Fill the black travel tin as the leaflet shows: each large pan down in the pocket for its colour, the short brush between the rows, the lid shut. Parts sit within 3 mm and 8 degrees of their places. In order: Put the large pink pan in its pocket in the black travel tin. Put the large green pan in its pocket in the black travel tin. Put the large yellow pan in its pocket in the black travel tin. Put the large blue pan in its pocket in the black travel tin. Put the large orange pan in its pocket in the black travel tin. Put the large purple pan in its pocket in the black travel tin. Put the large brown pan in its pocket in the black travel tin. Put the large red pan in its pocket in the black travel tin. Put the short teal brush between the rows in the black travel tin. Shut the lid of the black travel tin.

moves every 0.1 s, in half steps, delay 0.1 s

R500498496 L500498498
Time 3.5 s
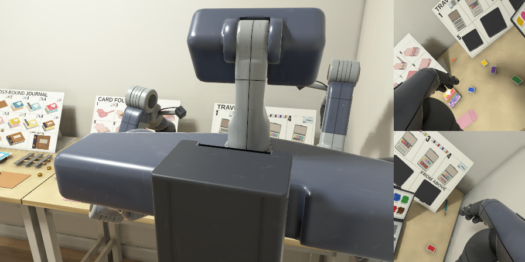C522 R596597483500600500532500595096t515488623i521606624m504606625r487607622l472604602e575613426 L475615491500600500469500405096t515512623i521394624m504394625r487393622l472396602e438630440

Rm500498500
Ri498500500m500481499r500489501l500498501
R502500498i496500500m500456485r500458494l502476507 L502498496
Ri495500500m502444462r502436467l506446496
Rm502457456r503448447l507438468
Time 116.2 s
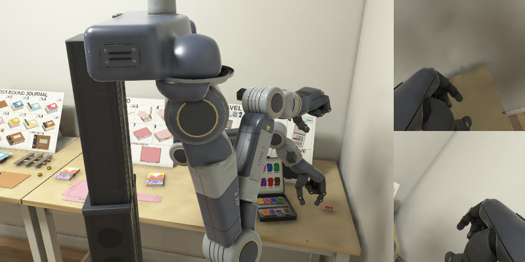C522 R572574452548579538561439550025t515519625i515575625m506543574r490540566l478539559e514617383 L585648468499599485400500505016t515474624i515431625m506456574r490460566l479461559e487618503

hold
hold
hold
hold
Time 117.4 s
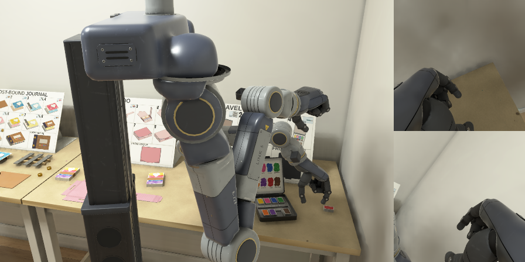C522 R572575452548579538562439550025t515519625i515575625m506543574r490540566l478539559e514617383 L593652475498599489401499511029t515483624i515423625m506456574r490460566l479461559e499613517

L573516561511524495500
L568520557511524495500
L549530542509518495500e547468528
L531538524507512495500
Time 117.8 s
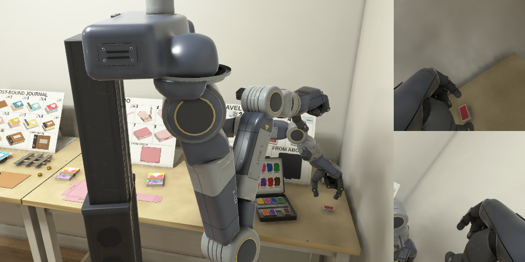C522 R572575452548579538562439550025t515519625i515575625m506543574r490540566l478539559e514617383 L609656489499600498404499529030t515484624i515423625m506456574r490460566l479461559e513604527

L513534512
L501524504
L498512500
hold
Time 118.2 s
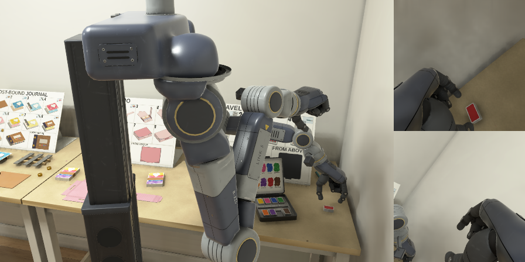C522 R572575452548579538562439550025t515519625i515575625m506543574r490540566l478539559e514617383 L612663491500600500405500532030t515484624i515423625m506456574r490460566l479461559e514604526

hold
L496510498
L496520498500498500500
L496526498
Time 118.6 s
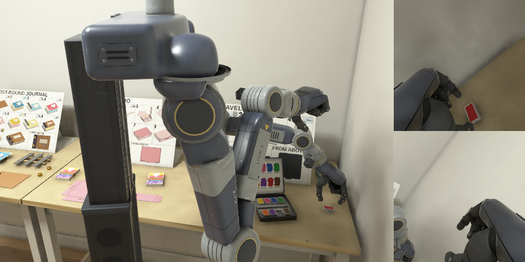C522 R572575452548579538562439550025t515519625i515575625m506543574r490540566l478539559e514617383 L612665491500600500405500532030t515484624i515423625m506456574r490460566l479461559e514605525

L500524498500498500500
L500520498
L498512500
hold
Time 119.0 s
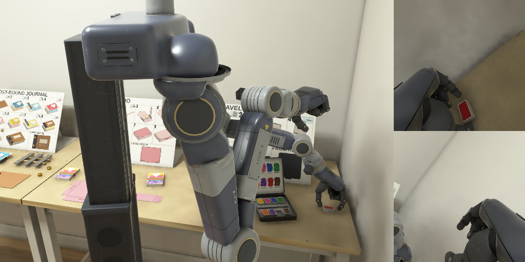C522 R572575452548579538562439550025t515519625i515575625m506543574r490540566l478539559e514617383 L612670491500600500405500531030t515484624i515423625m506456574r490460566l479461559e514605524

hold
L498498498
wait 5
L500498498
hold
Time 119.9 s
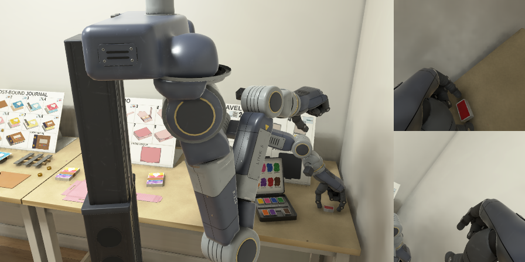C522 R572575452548579538562439550025t515519625i515575625m506543574r490540566l478539559e514617383 L612670491500600500405500531030t515484624i515423625m506456574r490460566l479461559e515605524

hold
hold
Lt500495500i500505500
hold
Lt500495500i500505500
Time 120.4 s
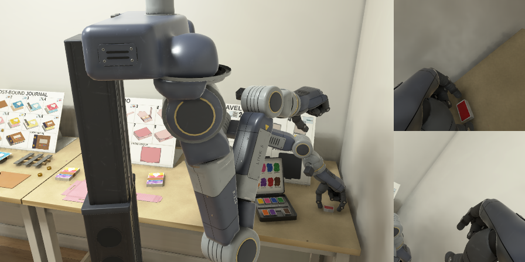C522 R572575452548579538562439550025t515519625i515575625m506543574r490540566l478539559e514617383 L612670491500600500405500531025t515481624i515426625m506456574r490460566l479461559e515605524

Lt500496500i500505500
Lt500496500i500505500
Li500505500
Lt500499500i500501500
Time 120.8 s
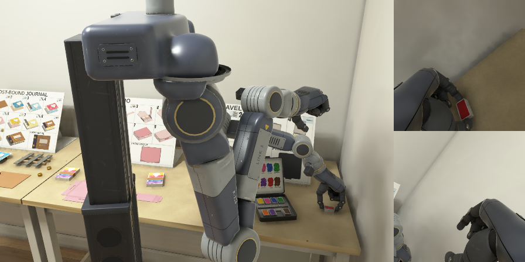C522 R572575452548579538562439550025t515519625i515575625m506543574r490540566l478539559e514617383 L612670491500600500405500531018t515477624i515431626m506456574r490460566l479461559e515605524

Lt501495499i501506499m500500499r500500499
Lt501489498i501512497m500500497r500500497l500500497
Lt501485496i502516495l501500497
L496496500m500500497r500500497
L496494500t501485496i502514496m500500497r500500497l501499497
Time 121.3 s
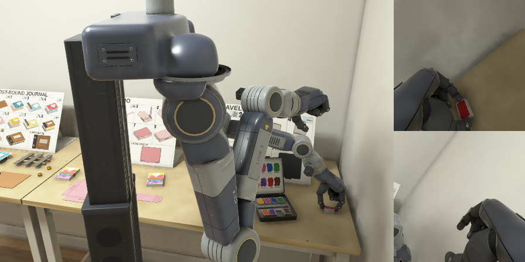C522 R572575452548579538562439550025t515519625i515575625m506543574r490540566l478539559e514617383 L612670491500600500405500531016t515475624i515434625m506456572r490460563l479461557e514605524

L498490498m500500497
L498482500t501484496i502514496m500500497r500500497
L496476500500496500500m500500497r500500497l500500498
L494474497500488500500
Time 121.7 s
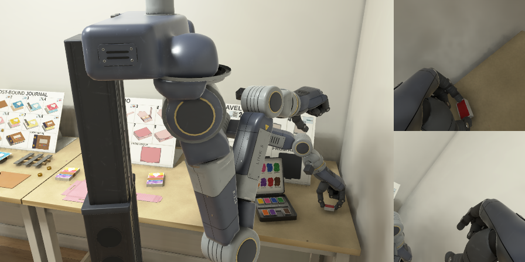C522 R572575452548579538562439550025t515519625i515575625m506543574r490540566l478539559e514617383 L612667491500600500405500531016t515475624i516434625m507456568r490460560l479460554e514605524

L491480495500480500500m500500497r500499497l500500498
L487486494500472500500e486512486
L485490494500468500500m500500497l500499499
L485494492502466500500
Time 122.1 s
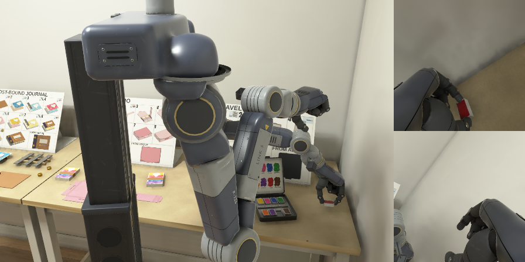C522 R572575452548579538562439550025t515519625i515575625m506543574r490540566l478539559e514617383 L610664490500600500401500514016t515475624i516434625m507456565r490459557l479460552e510608521

L483498492502464500500m500499498r499499499l500499499
L483498492500464500500
L481500494500464502500
L479500493500464502500
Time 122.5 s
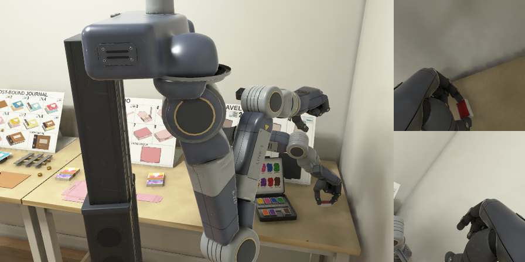C522 R572575452548579538562439550025t515519625i515575625m506543574r490540566l478539559e514617383 L607663489500600500401500486016t515475624i516434625m507455563r490458556l478459551e507612514

L479498493500462500500
L478498495500462500500
L476498495500464502500t502485497r500499499l500499500
L474496495500464502500e507502491
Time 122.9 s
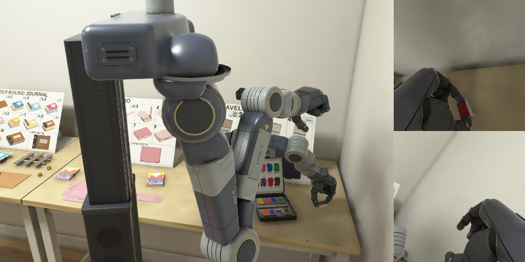C522 R572575452548579538562439550025t515519625i515575625m506543574r490540566l478539559e514617383 L602663488499600499409499459016t515475624i516434625m507455563r490458556l478459551e505614509

L474496495500464502500
L472496495500464502500t501486497i501513497
L470496494500464502500t501487497i501512497
L470496496500464502500t501489497i501511497
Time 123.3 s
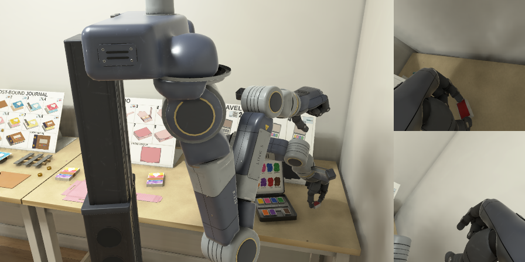C522 R572575452548579538562439550025t515519625i515575625m506543574r490540566l478539559e514617383 L597662487499600498424498435016t515475624i515433625m507455563r490457556l478458551e506615507

L468496496498464504500t501490498i501510498
L466496496498464504500t501492498i501508498
L464494498498464502500
L462494497498464502500t500493499
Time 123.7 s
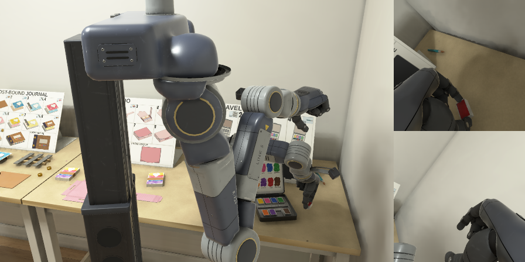C522 R572575452548579538562439550025t515519625i515575625m506543574r490540566l478539559e514617383 L590662486498600496445495417016t515475624i515433625m507455563r490457556l478458551e506615504

L460496497498464502500i501507499m500500501r500500501
L460496499498464502500t500491498i501508498
L458496501498464502500
L456498501498466502500t501492498r500500499
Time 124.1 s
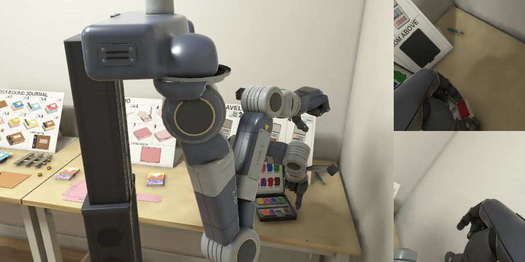C522 R572575452548579538562439550025t515519625i515575625m506543574r490540566l478539559e514617383 L581661486499600493470493405017t515475624i515433625m507455563r490457557l478458551e505616501

L456500501496466501500t500493499i501507499l501501500
L457502503496468501500t501492498i502508498
L462506501498472502500t501490498i502510498
L468510500498478502500t501491498i502509498m500500499
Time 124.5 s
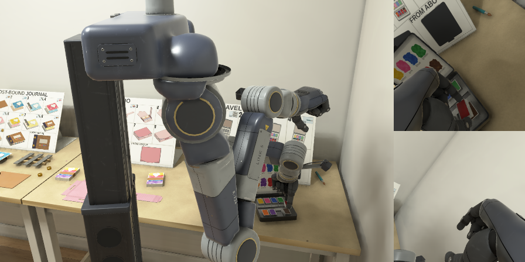C522 R572575452548579538562439550025t515519625i515575625m506543574r490540566l478539559e514617383 L572661486500600490495490401017t515475624i515433625m507455563r490458556l478459551e501617499

L474514499498484502500i501509498r500499500
L484516500500490500500
L492512501500496500500
hold
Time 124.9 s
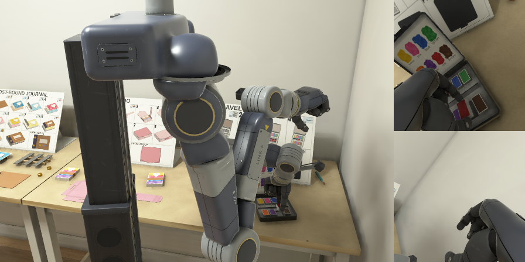C522 R572575452548579538562439550025t515519625i515575625m506543574r490540566l478539559e514617383 L567664486501599490506490401016t515475624i515433625m507455563r490457556l478459551e498618498

L498500500
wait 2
L500504500500498500500
L500510500500496500500
L500512500
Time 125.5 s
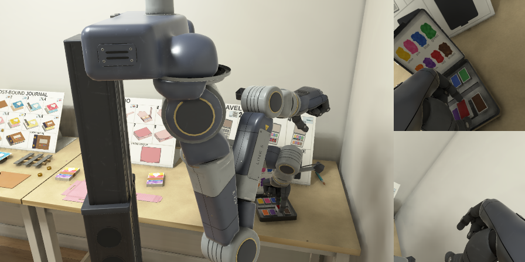C522 R572575452548579538562439550025t515519625i515575625m506543574r490540566l478539559e514617383 L567666486500599489507489401016t515475624i515433625m507455563r490457556l478459551e499618498

L500512500
L500508500
L498504500
L498502500
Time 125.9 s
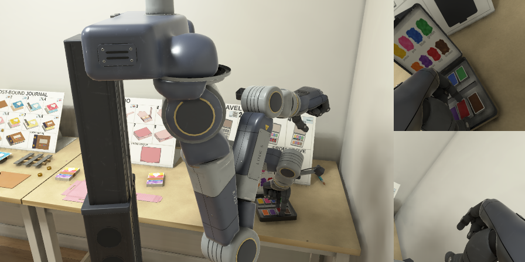C522 R572575452548579538562439550025t515519625i515575625m506543574r490540566l478539559e514617383 L568668486500599489508489401016t515475624i515433625m507455563r490457556l478459551e499618498

hold
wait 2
L498498502
hold
hold
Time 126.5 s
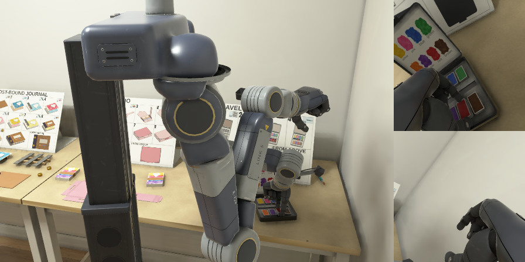C522 R572575452548579538562439550025t515519625i515575625m506543574r490540566l478539559e514617383 L568668487501599489508489401016t515475624i515433625m507455563r490457556l478459551e498618498

L498500500
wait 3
Lt500496499i500505499
Lt500501500i500501500
Lt500501500i500498500
Lt500502500i500497500
Lt500503500i500495500
Lt500504500
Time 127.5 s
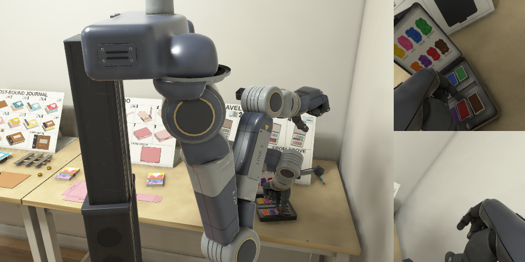C522 R572575452548579538562439550025t515519625i515575625m506543574r490540566l478539559e514617383 L568668487501599489508489401020t515478624i515430625m507455563r490457556l478459551e498618498

Li500496500
Lt500504500i500496500
Lt500504500
Lt500505500i500499500
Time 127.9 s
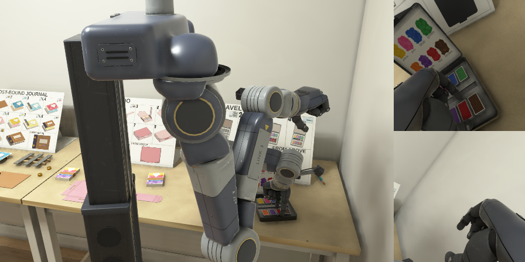C522 R572575452548579538562439550025t515519625i515575625m506543574r490540566l478539559e514617383 L568668487501599489508489401024t515479624i515425625m507455563r490457556l478459551e498618498

L498498498i500501500
L498494498e505498507
L498486498t500505501
L498480498
L500478500t500502500m500500502r500501501l500501501
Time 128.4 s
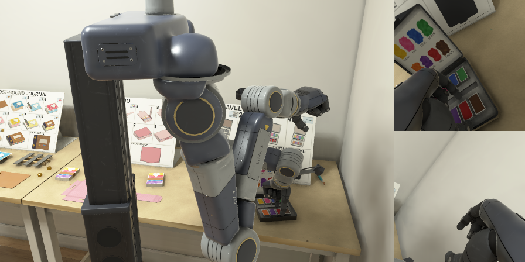C522 R572575452548579538562439550025t515519625i515575625m506543574r490540566l478539559e514617383 L568666486500599489508489401027t515483624i515426625m507455563r490457556l478459551e499618499

L500476502t500498500i500499500m500501506r500500503l501502503
L498478502t500497500m500502507r500502506l500502505
L500484500m500501507r500501503
L500490500m500500506r500503504
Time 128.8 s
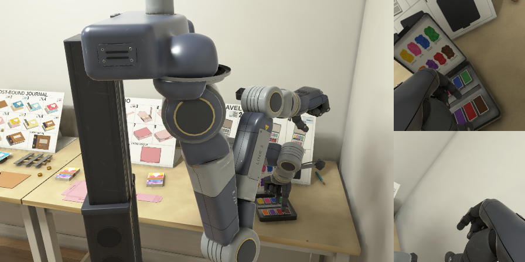C522 R572575452548579538562439550025t515519625i515575625m506543574r490540566l478539559e514617383 L568662487501599489508489401026t515482624i515426625m507457569r490458560l479461555e500617499

Lr500502504l501500502
Ll501500502
hold
Lm500500501r500499501l500500502
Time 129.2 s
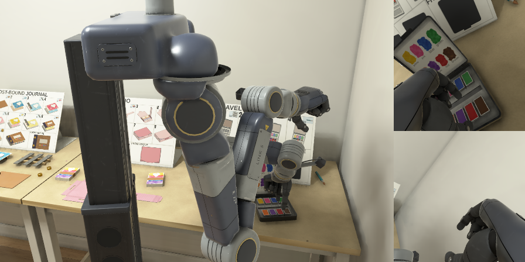C522 R572575452548579538562439550025t515519625i515575625m506543574r490540566l478539559e514617383 L568661487501599489508489401025t515481624i515426625m507456573r490461565l479461558e500617499

Lr500499501
hold
Lt500503501i500496501
Lt500512502i499485502
Lt500523500i500479500
Lt500525498i500475497
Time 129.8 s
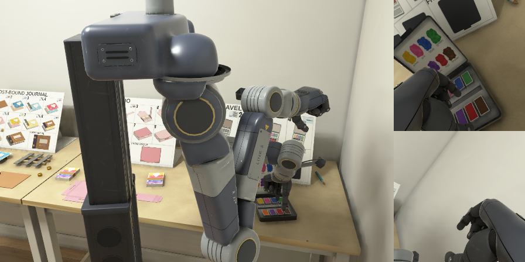C522 R572575452548579538562439550025t515519625i515575625m506543574r490540566l478539559e514617383 L568661487500599489508489401043t515492626i514412627m507457574r490460566l479461559e500617499

Lt501520497i501482497
Lt500511498
hold
hold
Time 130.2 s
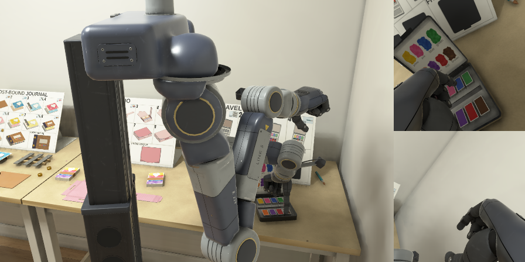C522 R572575452548579538562439550025t515519625i515575625m506543574r490540566l478539559e514617383 L568661487500599489508489401071t515512623i515396624m507457574r490460566l479461559e500617499

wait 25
L505498507t500493501i499503501
L514498514500502500500t500485501i499512501
L525498523500510500500t500485499i500512501
L534498530500518502500t500488495i500511498
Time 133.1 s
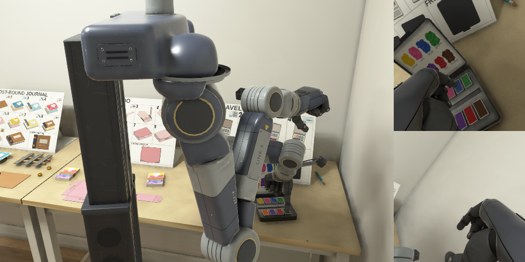C522 R572575452548579538562439550025t515519625i515575625m506543574r490540566l478539559e514617383 L570661489500599489506489401057t515502624i515404626m507457574r490460566l479461559e502617500

L538498533500526502500t500489488i500510489
L538498533502534502500t501489484i501512482
L538496531502536502500t501490487i501510485
L539494529501536504500t502487493i502510492
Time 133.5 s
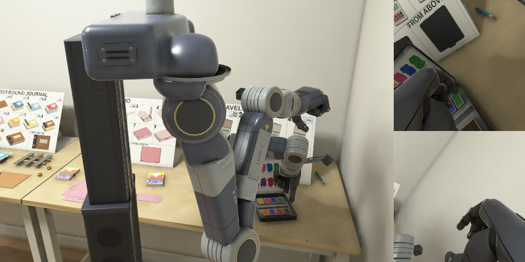C522 R572575452548579538562439550025t515519625i515575625m506543574r490540566l478539559e514617383 L579661496496599490484490402033t516486611i515420612m507457574r490460566l479461559e504616503

L541496527503536504500i501511498e519490525
L543498528504536502500t501488499i501512499e521488527
L544500532506534503500t499501499i500501499
L544498534506534503500t499499499i500501499m500500498r500500498l500500499
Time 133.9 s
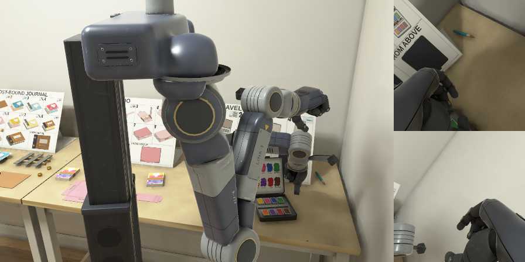C522 R572575452548579538562439550025t515519625i515575625m506543574r490540566l478539559e514617383 L589661503490599494458491410014t517473607i517433608m507457574r490460566l479461559e508613508

L546498534506536503500t500501500i500503500m499500500r500500501l500500501
L548500536506536503500i501504501r500500501
L550500538506536501500t501496500i500504501m500500501
L549502540506536501500t500498500i500501500
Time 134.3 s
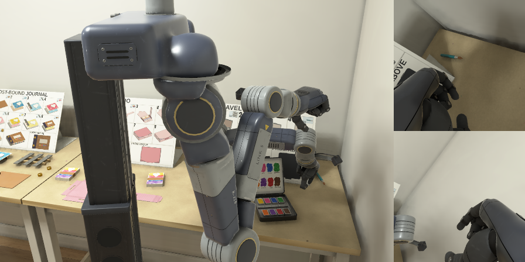C522 R572575452548579538562439550025t515519625i515575625m506543574r490540566l478539559e514617383 L599661511486599502436493424014t517474606i518434608m506457574r490460566l478461560e513610513

L549504540508534501500t501495499i501504498m500500498r500500498l501500498
L547502542508534499500t500501500i500501500m500500501r499500500l501500500
L543502544506536497500t500498499i500504499m500500499r500500499l500500499
L541504545504536497500t500500501i499499501m500500501r500500501l500500501
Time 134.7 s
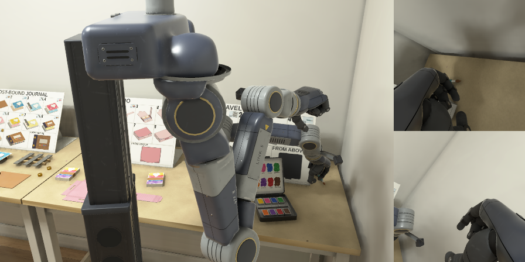C522 R572575452548579538562439550025t515519625i515575625m506543574r490540566l478539559e514617383 L611662521487599511417496444009t517471606i518437607m506457573r490460566l479461559e517606518

L537506545504536499500t500498499i500502499r500500499l500500499e514478530
L533508542504536499500t501500501i500498501r500500501l500500501
L531508542504532497500
L528510538502530496500t500501501r500500501
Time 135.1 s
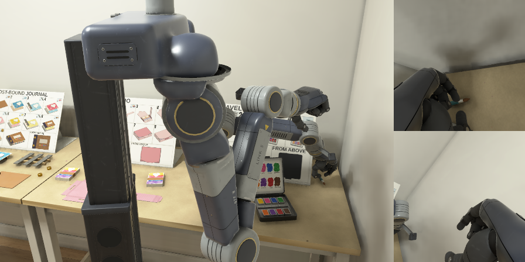C522 R572575452548579538562439550025t515519625i515575625m506543574r490540566l478539559e514617383 L619664531492598518405498468008t518470606i518437608m506457574r490460566l479461559e521602524

L518512532502524496500
L511514526500520496500
L504514515500514498500
L501512508
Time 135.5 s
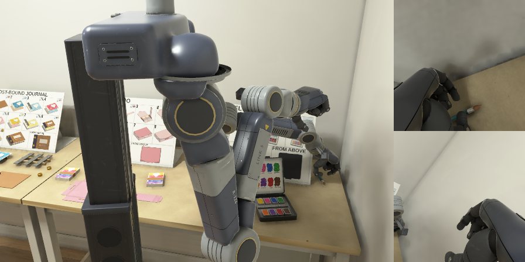C522 R572575452548579538562439550025t515519625i515575625m506543574r490540566l478539559e514617383 L624667538497598520401500485009t518470607i518436608m506457574r490460566l478461560e522599526

L500508502
hold
hold
hold
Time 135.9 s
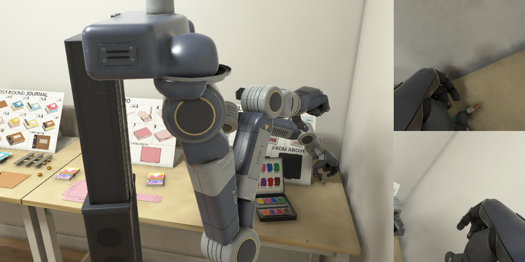C522 R572575452548579538562439550025t515519625i515575625m506543574r490540566l478539559e514617383 L624669539498598520401500487009t518470607i518436608m506457574r490460566l478461560e523599526

L493490491500502500500
L488480480
L478468467
L469456454
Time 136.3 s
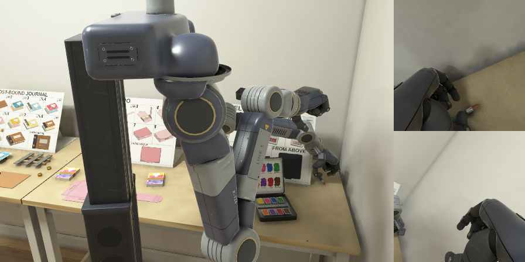C522 R572575452548579538562439550025t515519625i515575625m506543574r490540566l478539559e514617383 L622665535498598520401500487009t518470607i518436608m506457574r490460566l478461560e519601526

L463446443e466520498
L459442439e468518496
L463448445e477514493
L469460454
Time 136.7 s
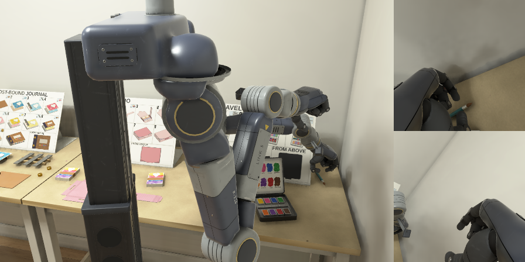C522 R572575452548579538562439550025t515519625i515575625m506543574r490540566l478539559e515617383 L614653523498598520401501487009t518470607i518436608m506457574r490460566l478461560e511606525

L480472467
L487482478
L492490487
L497496496500500500500
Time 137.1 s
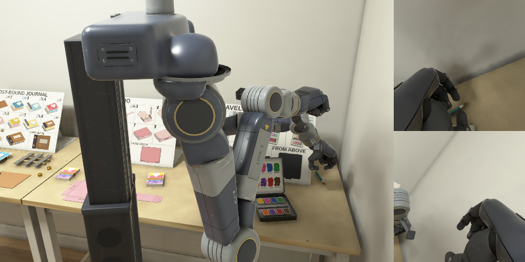C522 R572575452548579538562439550025t515519625i515575625m506543574r490540566l478539559e514617383 L611649518498598520401500487009t518470607i518436608m506457574r490460566l478461560e510607524

L498498498
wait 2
B497494504
B491484512
B485473521
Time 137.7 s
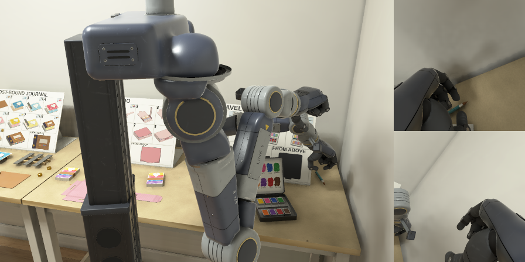C522 R571575452547580538561439551025t515519625i515575625m506543574r490540566l478539559e514617381 L609650518497598519401500486009t518470607i518436608m506457574r490460566l478461560e507607521

B481463527
B477455533
B473449538
B472446541
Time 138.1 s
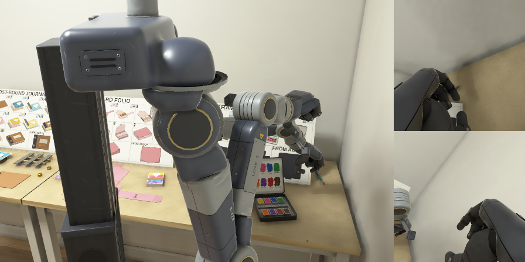C522 R560574440543579543556439556025t515519625i515575625m506543574r490540566l478539559e511617365 L591649509496598520403501476009t518470607i518436608m506457574r490460566l478461560e490607504

B472445541
B473446540
B474449538
B477455533
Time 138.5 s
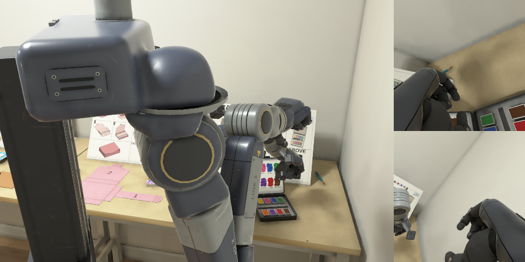C522 R550575426538579548548439563025t515519625i515575625m506543574r490540566l478539559e510617346 L572649499493598519407501464009t518470607i518436608m506457574r490460566l478461560e473607481

B481464527
B486474520
B491484512
hold
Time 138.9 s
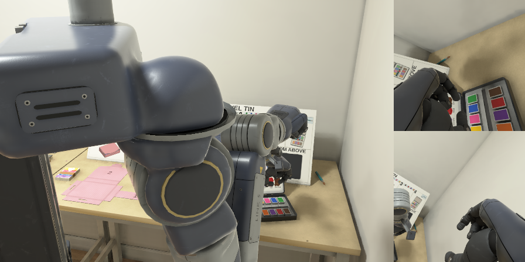C522 R545574417534579551544439566025t515519625i515575625m506543574r490540566l478539559e511617335 L563648491492598519409501458009t518470607i518436608m506457574r490460566l478461560e465607468

hold
hold
hold
hold
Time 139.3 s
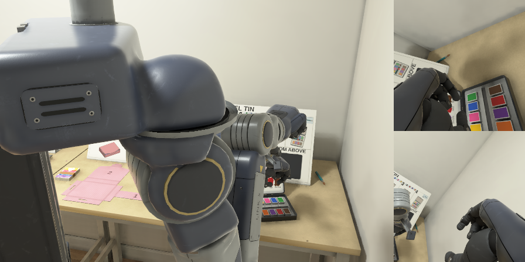C522 R546575419534579550544439566025t515519625i515575625m506543574r490540566l478539559e511617335 L563649493492598518409500458009t518470607i518436608m506457574r490460566l478461560e464607468

hold
hold
hold
hold
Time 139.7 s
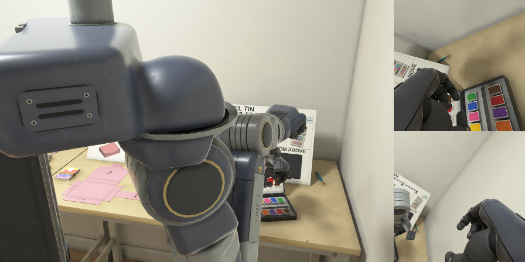C522 R545575418534579550544439566025t515519625i515575625m506543574r490540566l478539559e511617335 L563649492492598519409501458009t518470607i518436608m506457574r490460566l478461560e464607468

hold
L490500503
L477502507
L460506517500496500500
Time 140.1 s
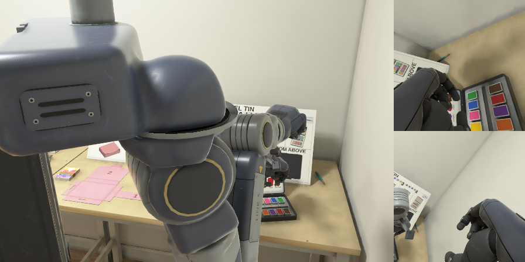C522 R545575418534579550544439566025t515519625i515575625m506543574r490540566l478539559e511617335 L560649493492598518409501458009t518470607i518436608m506457574r490460566l478461560e462608467

L442510529500490500500
L426516541502484500500
L415518550502478502500
L409518551502474502500
